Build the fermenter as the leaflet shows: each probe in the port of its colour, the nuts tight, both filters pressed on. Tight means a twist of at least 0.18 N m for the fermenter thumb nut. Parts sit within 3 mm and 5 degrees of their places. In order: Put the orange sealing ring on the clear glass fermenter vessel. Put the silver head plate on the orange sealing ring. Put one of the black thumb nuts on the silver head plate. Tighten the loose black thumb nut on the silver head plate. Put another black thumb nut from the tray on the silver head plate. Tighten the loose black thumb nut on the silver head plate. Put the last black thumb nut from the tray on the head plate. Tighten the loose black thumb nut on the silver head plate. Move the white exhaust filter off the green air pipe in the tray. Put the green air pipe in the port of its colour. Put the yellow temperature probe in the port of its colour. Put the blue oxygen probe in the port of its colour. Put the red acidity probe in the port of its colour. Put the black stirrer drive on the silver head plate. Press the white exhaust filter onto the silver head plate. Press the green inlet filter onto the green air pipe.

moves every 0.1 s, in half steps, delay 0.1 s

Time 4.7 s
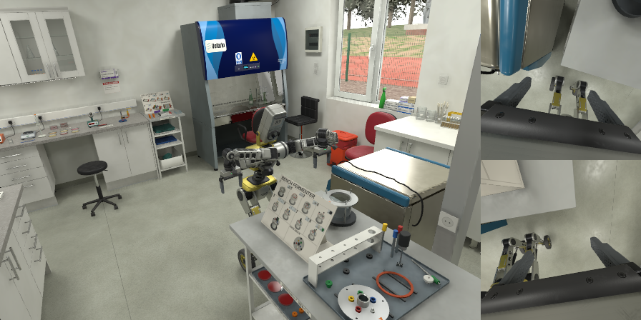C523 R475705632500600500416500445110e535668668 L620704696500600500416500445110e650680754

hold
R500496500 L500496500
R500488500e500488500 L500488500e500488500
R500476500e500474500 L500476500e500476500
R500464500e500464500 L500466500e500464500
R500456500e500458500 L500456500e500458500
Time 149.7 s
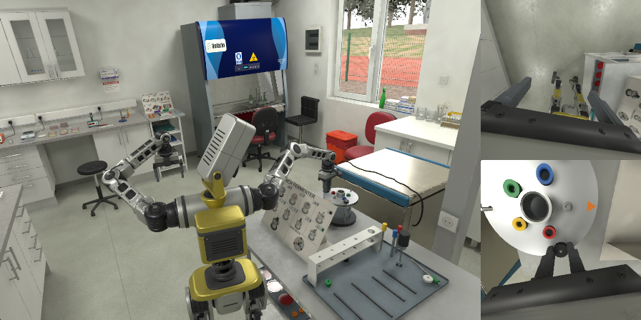C523 R609712623500600500413500452025e552634586 L403659585500600500597500525110e355635540

R501500498498616499500
R501500498498616499500
R501500498500618500500
R501500498500618500500
R501500498498618499500e493508506
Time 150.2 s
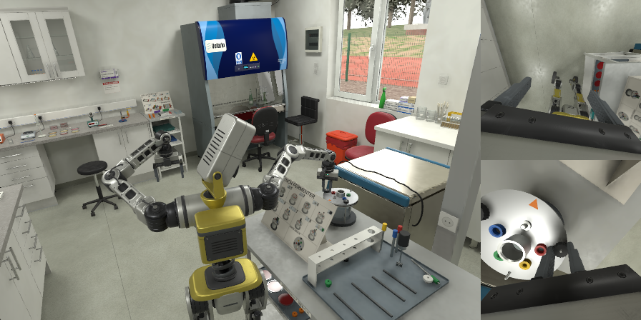C523 R609712623500600500416499554025e549638588 L403659585500600500597500525110e355635540

R501500498498618499500
R501500498500616500500
R501500498500616500500
R501500498498618499500
R501500498498618499500
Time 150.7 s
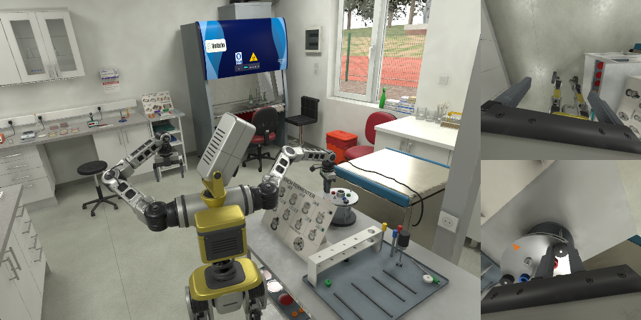C523 R609712624500600500506500600025e547641590 L403659585500600500597500525110e355635540

R501500498500618500500
R501500498500618500500
R501500498500618500500
R501500498500610500500
R501500498500570500500
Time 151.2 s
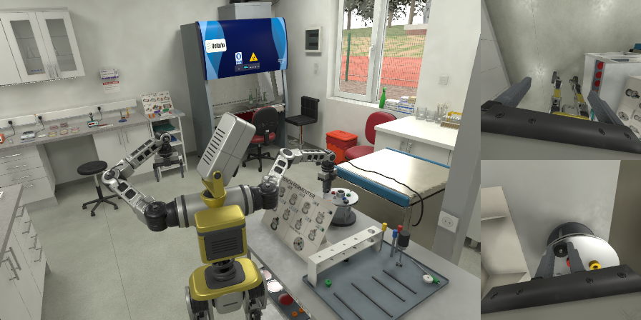C523 R609712624500600501591500542025e545644591 L403659585500600500597500525110e355635540

hold
hold
hold
R501500498498500499507
hold
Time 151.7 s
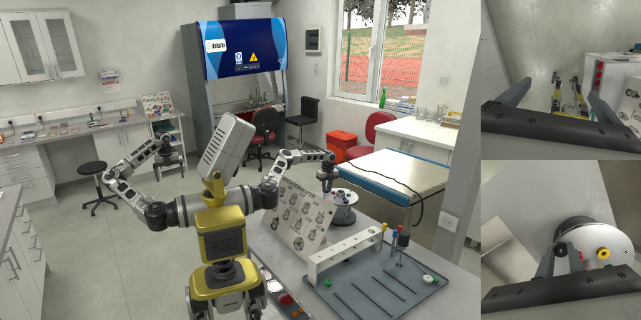C523 R609712624500600501597500523026e545645591 L403659585500600500597500525110e355635540

hold
hold
R500496500499476502500
R500490500499434502500
R500488500500404500500
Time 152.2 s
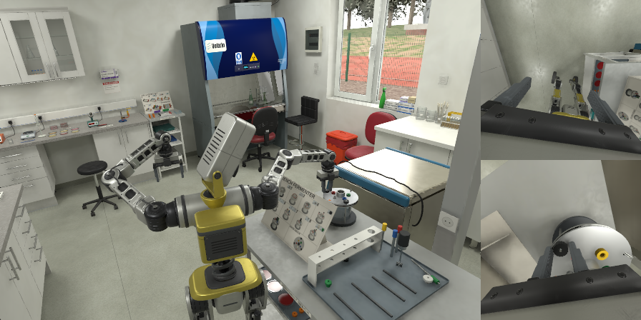C523 R609711623500600499590500543032e546644591 L403659585500600500597500525110e355635540

R500494500502394501500e503480495
R500498500500394500500e505482494
R500500500500394500500
R498500499500392500500
R500498500500392500500
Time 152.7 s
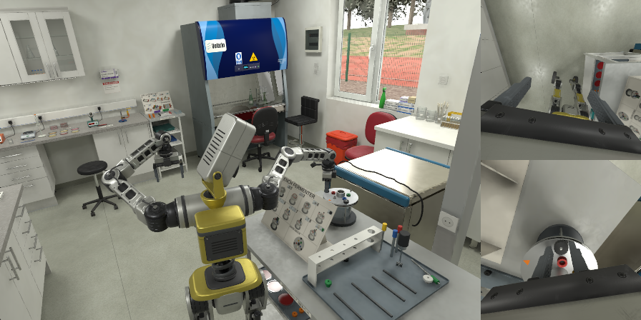C523 R609710623500600500515500599032e547640590 L403659585500600500597500525110e355635540

R500498500500392500500
R500500500500394500500
R500500500500394500500
R500500500500392500500
R500500500500392500500
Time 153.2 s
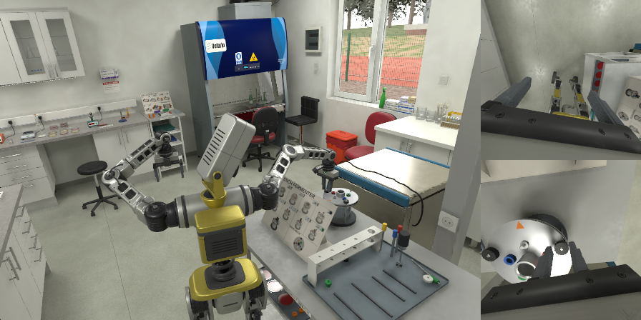C523 R609710623500600500426500568032e548637588 L403659585500600500597500525110e355635540

R500500500500394500500
R502504501500394500500e514484489
R503512499500392500500
R501512498500416500500
R499510502500458500500
